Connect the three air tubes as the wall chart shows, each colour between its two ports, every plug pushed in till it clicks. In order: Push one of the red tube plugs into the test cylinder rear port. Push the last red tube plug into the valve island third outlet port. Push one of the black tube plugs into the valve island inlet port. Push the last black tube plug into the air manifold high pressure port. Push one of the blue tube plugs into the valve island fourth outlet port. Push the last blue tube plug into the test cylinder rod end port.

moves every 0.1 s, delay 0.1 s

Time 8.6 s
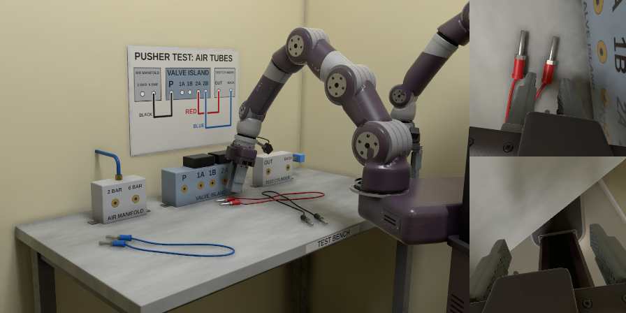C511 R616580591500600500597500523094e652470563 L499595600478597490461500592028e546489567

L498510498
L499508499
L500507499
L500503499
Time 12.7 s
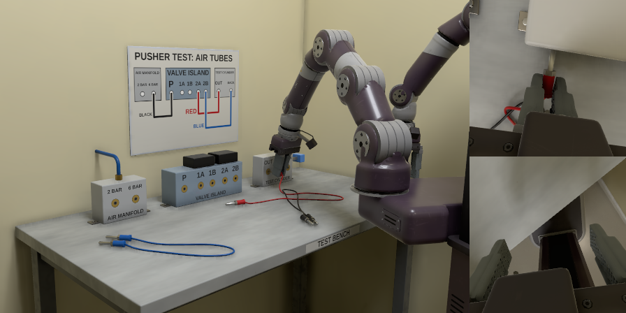C511 R616580591500600500597500523094e652470563 L536590641483597519574500568014e564489579

hold
hold
L497498503
L493498507
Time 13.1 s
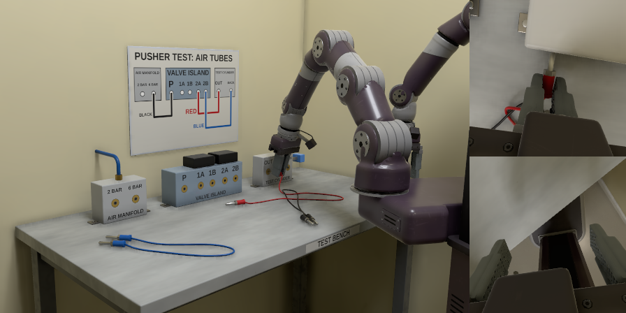C511 R616580591500600500597500523094e652470563 L535590641483597519574500568014e564489579

L490499510
L489499511
L490499511
L490499511
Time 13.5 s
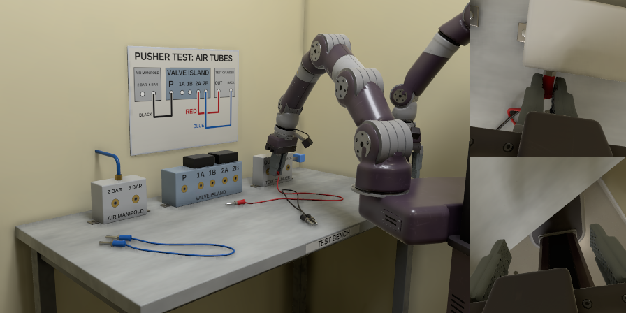C511 R616580591500600501597500523094e652470563 L533590644484597518574500568014e562492581

L493499508
R500500500 L495498505
L500498501
L504498496
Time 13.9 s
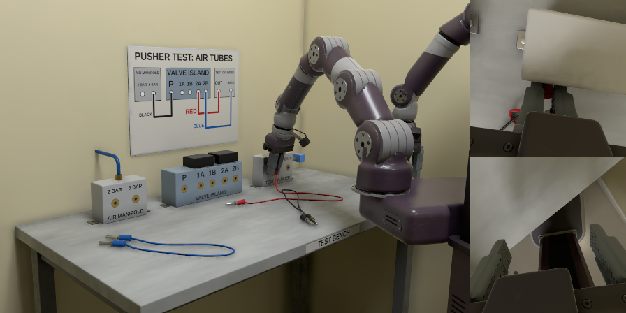C511 R616580590500600501597500523094e652470563 L531590645484597518574500568014e561494582

L505498495
L505498495
hold
hold
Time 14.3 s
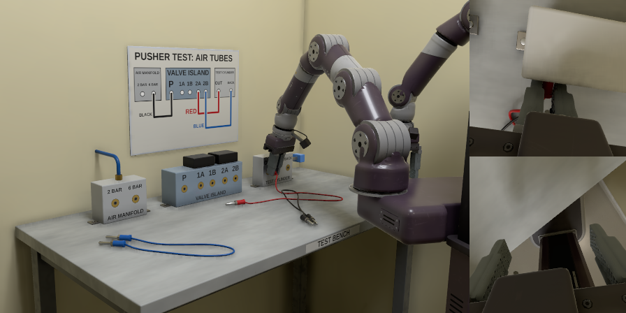C511 R615580591500600500597500523094e652470563 L531590645482596520574500568014e562492580

L503498497500500500514
hold
L503497498
L503494496
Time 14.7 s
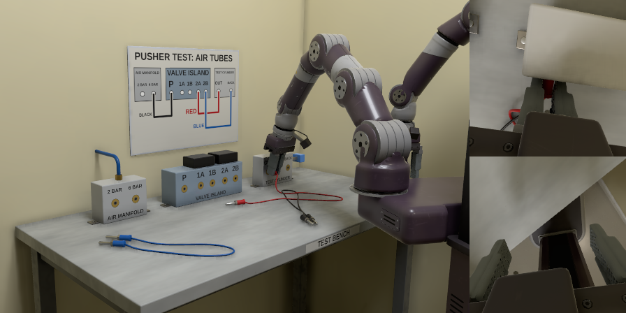C511 R616580591500600500597500523094e653470563 L531590645482596520574500568014e562492580

L505485489499497499500
L505477478499492499500
L494482466500481500500
L481494456499470500500
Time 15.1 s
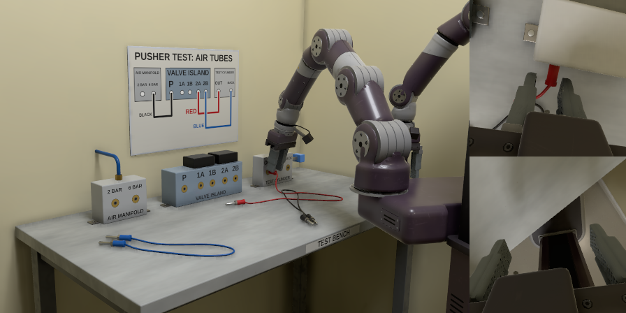C511 R616580591500600500597500523094e653470563 L532585640482597519570499572028e563487576

L474502452499464499500
L472505451499463499500
L473506451499463500500
L474505450499462500500
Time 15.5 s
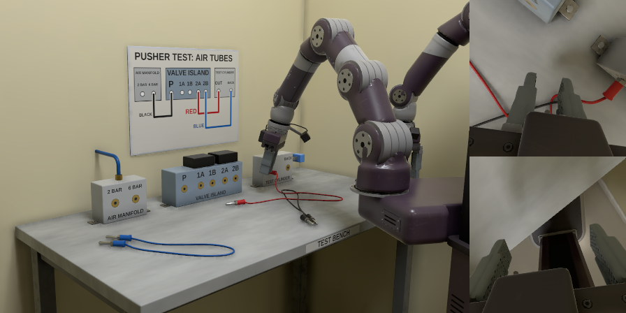C511 R616580591500600500597500523094e652470563 L522584621476597508528499596028e560483569

L475505451499463500500
L476505454499465500500
L481504462500471500500
L487502473500480500500
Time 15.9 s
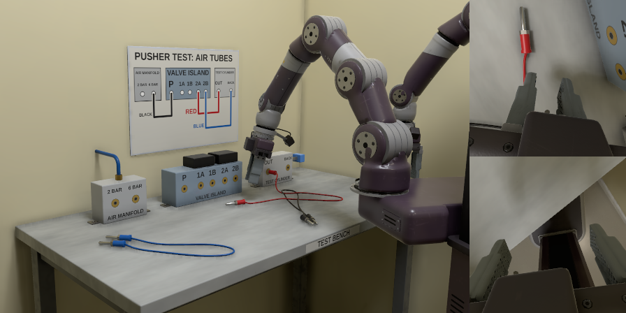C511 R616580591500600500597500523094e652470563 L511587601477597494474500597028e554482563

L494501485499489500500
L499500494
hold
hold
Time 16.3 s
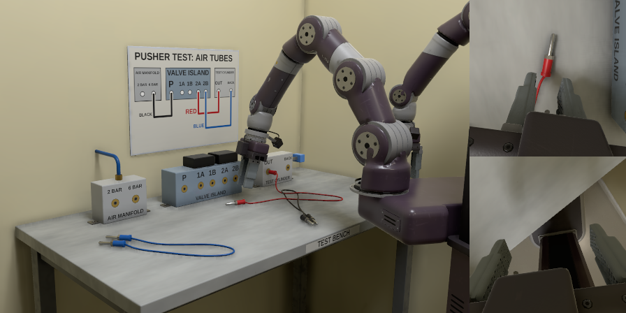C511 R616580591500600500597500523094e652470563 L507588594479597490456500590028e552482562

L499508498
L497518497500500501500
L497520497
L497517497
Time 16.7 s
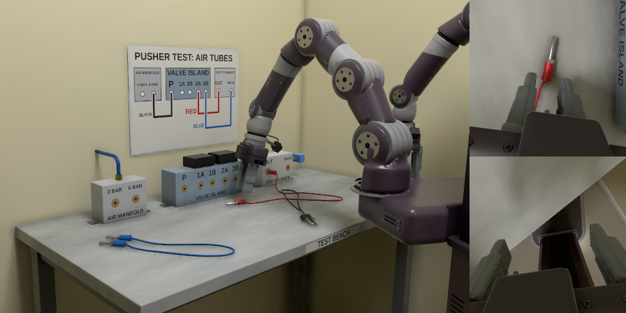C511 R616580591500600500597500523094e652470563 L506592593478597489456500590028e550484563

L498512497
L499508498
L500505499
L500505499
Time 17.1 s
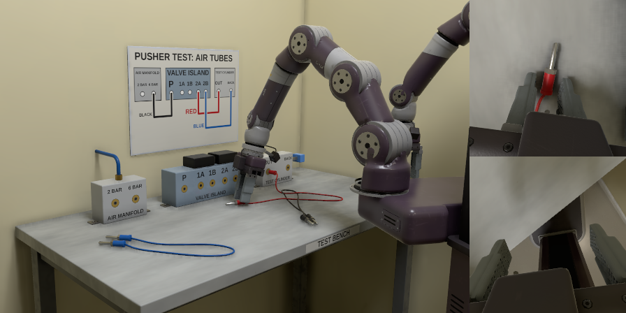C511 R616580591500600500597500523094e652470563 L505598592478597489456500590028e547488565

L500503499
hold
hold
hold
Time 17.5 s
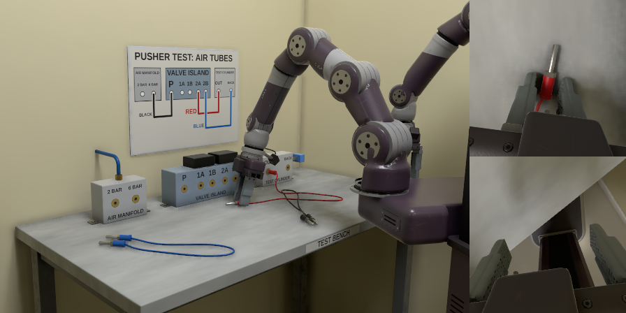C511 R616580591500600500597500523094e652470563 L505600592478597489456500590028e546489566

L501499499500500500472
hold
hold
hold
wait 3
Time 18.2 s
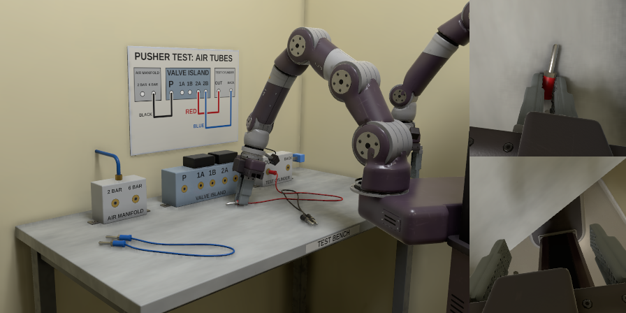C511 R616580591500600500597500523094e652470563 L505600592478597489456500590014e546489566

hold
L502492500
L504481501
L505471502500507501500
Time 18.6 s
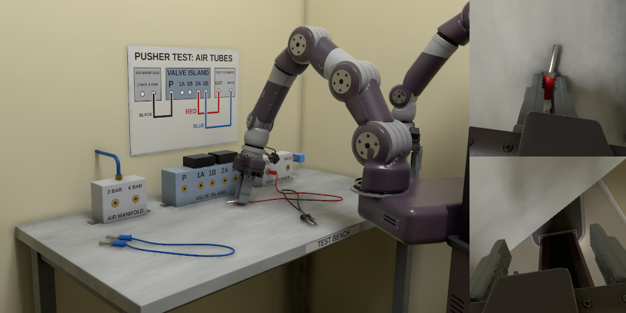C511 R616580591500600500597500523094e652470563 L505598592478597489456500590014e547488565

L505467503499518500500
L504471505499527500500
L502479506499532500500
L500486507500534501500
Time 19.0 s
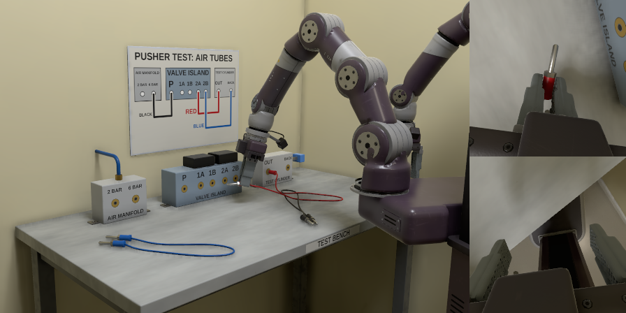C511 R616580591500600500597500523094e652470563 L506586594475597496485500599014e553481560

L500491508500534501500
L500496508500535500500
L499498509500536500500
L498502510500535501500
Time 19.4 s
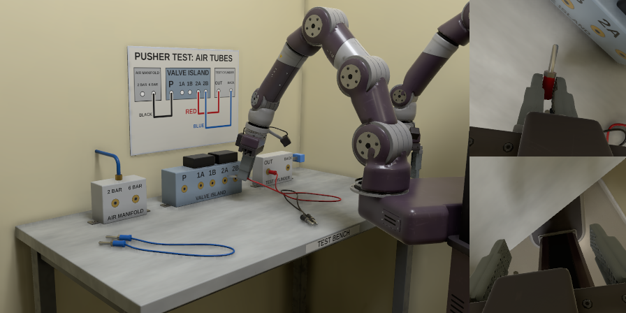C511 R616580591500600500597500523094e652470563 L506583598476597509537500593014e554478556

L498506511500533501500
L496510511500525500500
L494513510500513500500
L494512507
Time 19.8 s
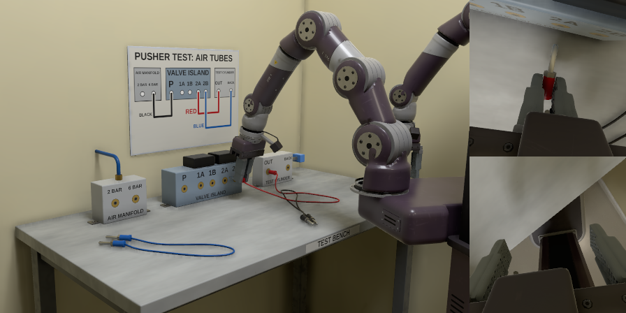C511 R616580591500600500597500523094e652470563 L504586602481597518570501572014e550480557

L497505503501501501500
hold
L502498498
hold
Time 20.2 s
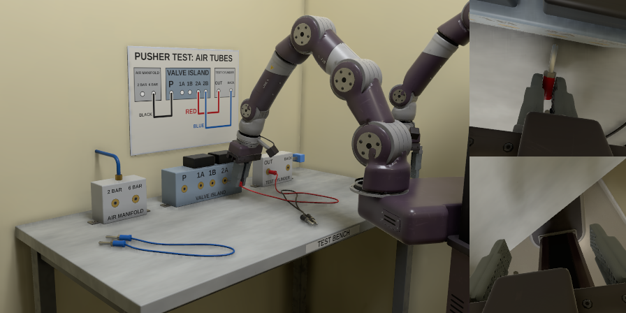C511 R616580591500600500597500523094e652470563 L502589604481596519572501569014e548483559

hold
hold
L501499500
L500500502500500499500
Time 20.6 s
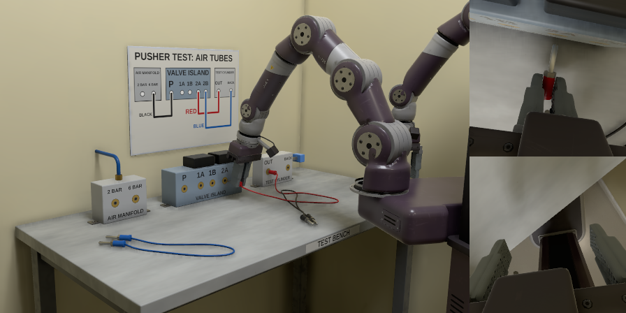C511 R616580591500600500597500523094e652470563 L502589604481596519572501569014e548483559

L498500503
L497499504
L497498504
L497498503
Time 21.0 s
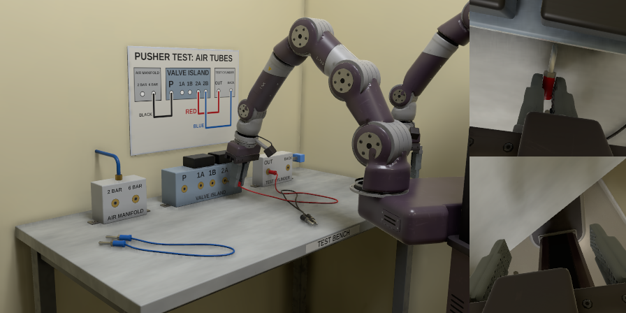C511 R616580591500600500597500523094e652470563 L501590606482597519572500569014e547484560

L497498503
L498499503
L500499501
hold
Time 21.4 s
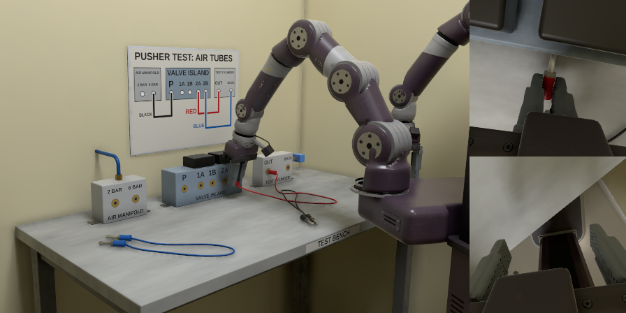C511 R616580591500600500597500523094e652470563 L500590607482597519572500569014e546485561

hold
L497498504
L493498508
L491498510
L490499511
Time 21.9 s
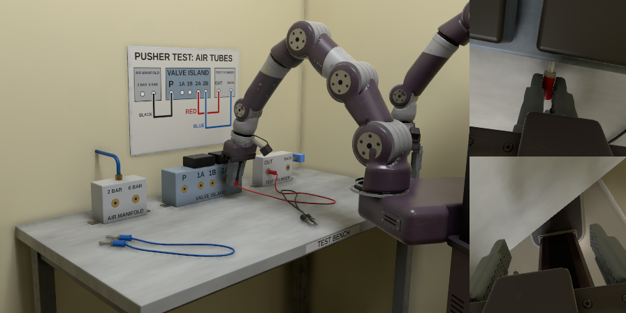C511 R616580591500600501597500523094e652470563 L498590609483597518572500569014e545486562

L490499512
L489499513
L491499510
L495498506
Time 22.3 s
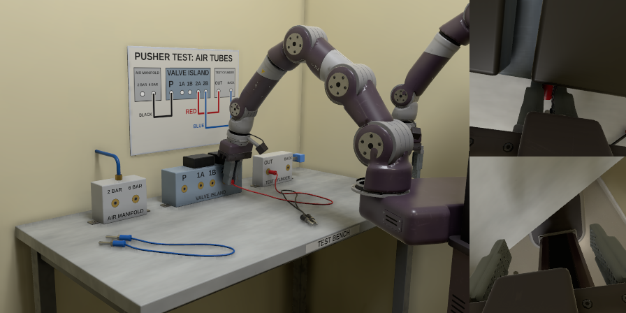C511 R616580590500600501597500523094e652470563 L496590611483597518572500569014e543488564

L500498501
L504498497
L505498496
L505498496
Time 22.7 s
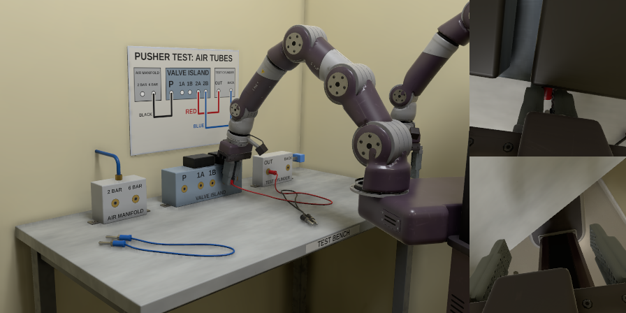C511 R616580591500600500597500523094e652470563 L496590611482597519572500569014e544487563

hold
hold
L504498497500500500514
L503497498
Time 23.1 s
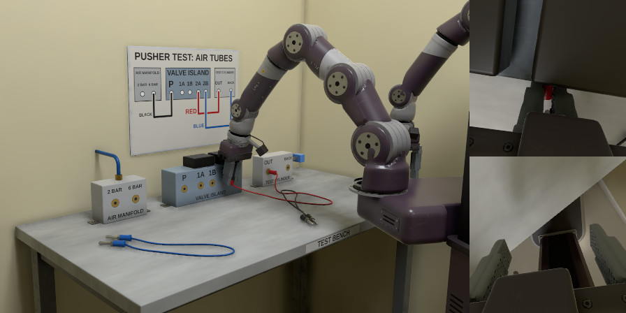C511 R616580591500600500597500523094e653470563 L496590611482596519572500569014e544487563

L503496498
L502494498
L506488493499498499500
L512481487499494499500
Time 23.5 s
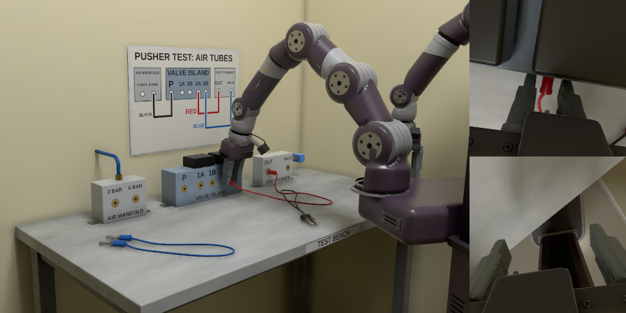C511 R616580591500600501597500523094e653470563 L497589611481596519572500569028e544486562

L520483478499482499500
L525490471499470499504
L526497469499465498500
L525501470499463497500
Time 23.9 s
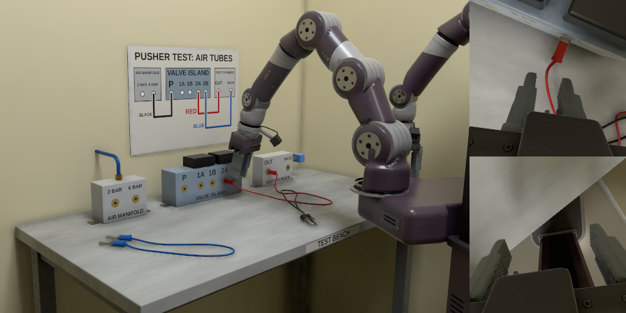C511 R616580591500600500597500523094e652470563 L504583602479597513552500585032e552479557

L526503470499462497500
L526503470499463497500
L527503469500463497500
L528503469500462497500
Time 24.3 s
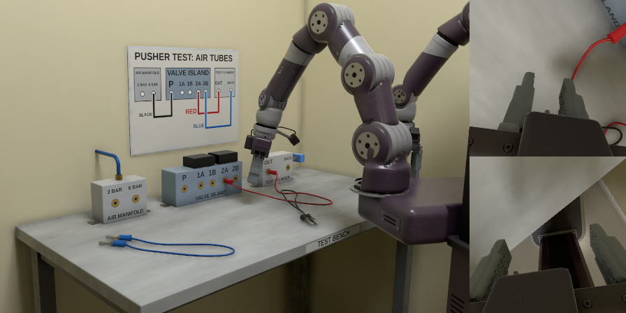C511 R616580591500600500597500523094e652470563 L513583591478598502507499600032e558476553

L527503471501462497500
L527503471501462497500
L527503471501463497500
L527503471502463497500
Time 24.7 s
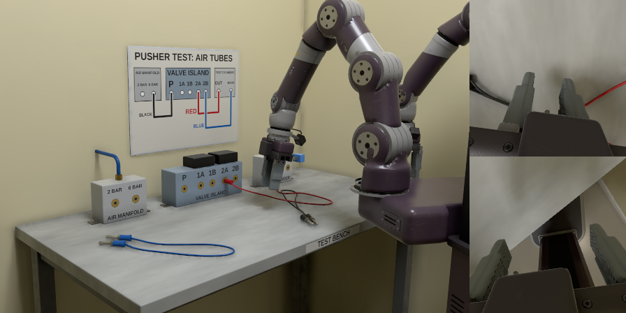C511 R616580591500600500597500523094e652470563 L525585577485599492446499584032e562473549

L528503471502463497500
L527503472502464498500
L526503473502464498500
L524503476503466499500
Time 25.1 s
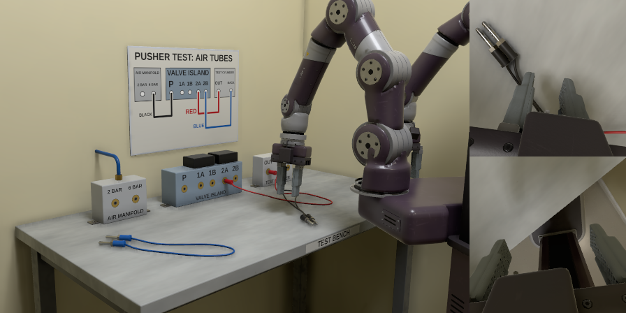C511 R616580591500600500597500523094e652470563 L537587565494599489410499543032e566471543

L520502480502473499500
L514501486501481499500
L508500493500490500500
L503500498500497500500
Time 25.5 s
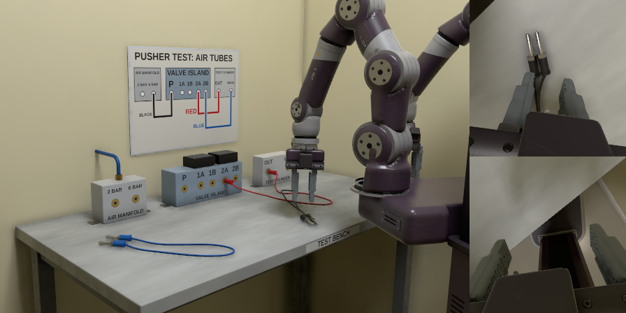C511 R616580591500600500597500523094e652470563 L545588556499600491400500504032e570470537

hold
hold
hold
hold
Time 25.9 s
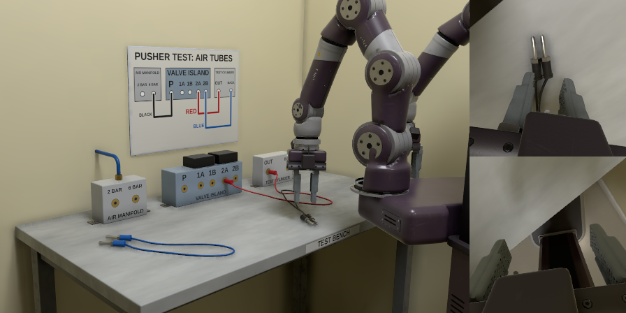C511 R616580591500600500597500523094e652470563 L545588556500600491400500501032e570470537

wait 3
L503504497498497500468
L504508494496493500500
L505510493495491500500
L506511492495491500500
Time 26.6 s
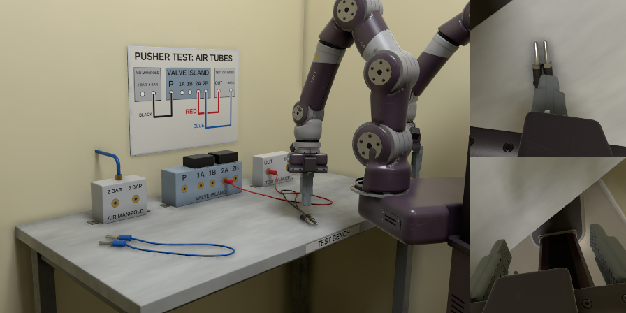C511 R616580591500600501597500523094e652470563 L546590554501599487400500494000e569471538

L504511494497493500500
L503512496498496500500
L502510498
L501507500
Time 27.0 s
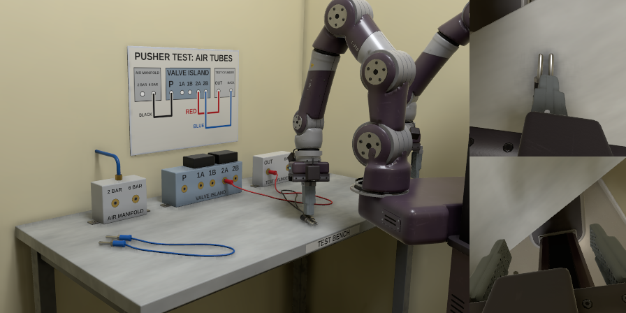C511 R616580591500600501597500523094e652470563 L548596552502598483401500485000e565474543

L501503500
hold
L500503500
L500503500500500500538
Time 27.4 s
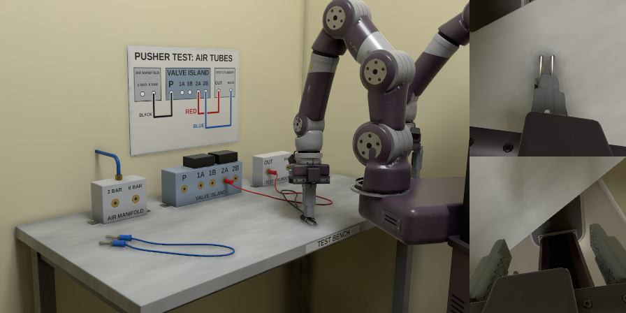C511 R616580591500600501597500523094e652470563 L548597552502598483401499486000e564474544

L500502499
hold
L500500500
hold
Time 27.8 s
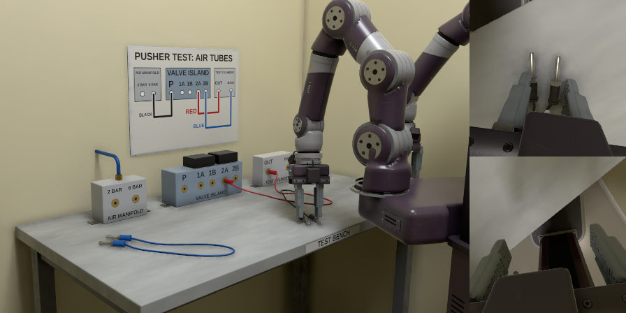C511 R616580591500600500597500523094e652470563 L548597552502599483401500485038e564475544

L500499500500500500487
hold
hold
hold
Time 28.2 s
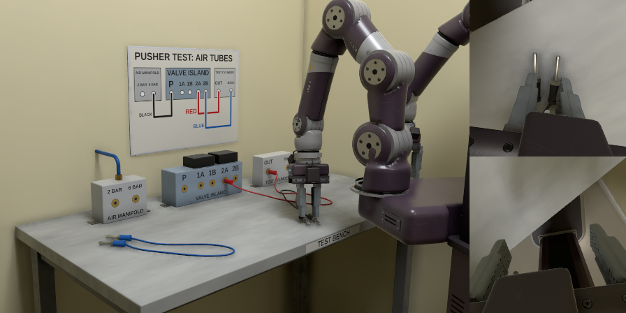C511 R616580591500600501597500523094e652470563 L548596552502599483401500485025e564474544

L496497503499497500500
L492496506499494500500
L490497507499492500500
L490499506499493500500
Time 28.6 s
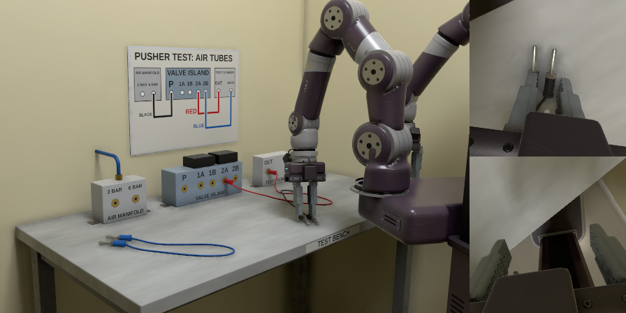C511 R616580591500600501597500523094e652470563 L546596554503598482402500481025e563475545

L494499503499496500500
L499499501
hold
hold
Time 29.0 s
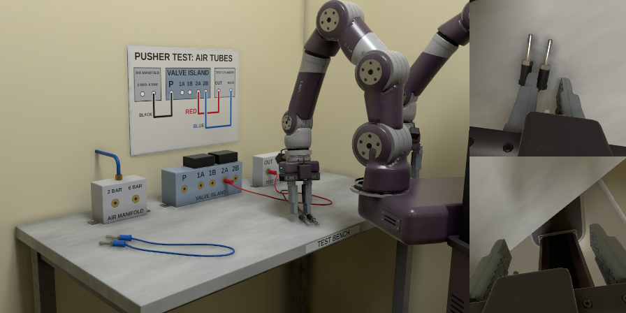C511 R616580591500600500597500523094e652470563 L543596556505598481403500474025e561475546

hold
hold
hold
hold
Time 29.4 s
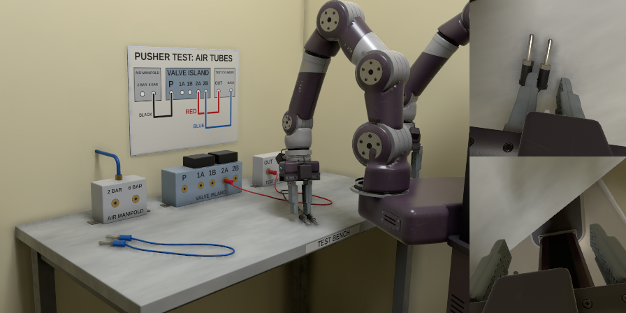C511 R616580591500600500597500523094e652470563 L543596556505598481403500474025e561475546

hold
hold
hold
hold
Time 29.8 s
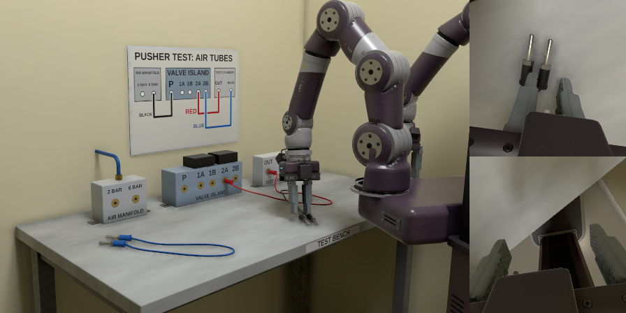C511 R616580591500600500597500523094e652470563 L543596556505598481403500474025e561475546

hold
hold
hold
hold
L500501499
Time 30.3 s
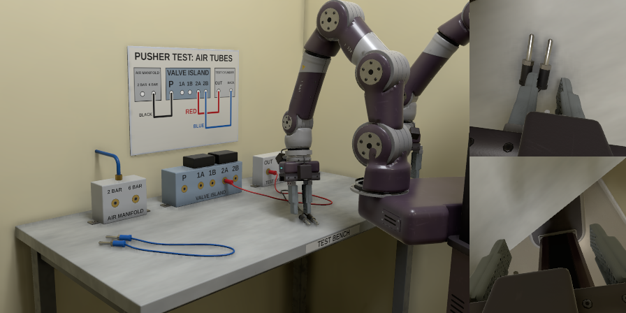C511 R616580591500600500597500523094e652470563 L543596556505598481403500474025e561475546

L500503499
L501505498
L501505498
L502505498
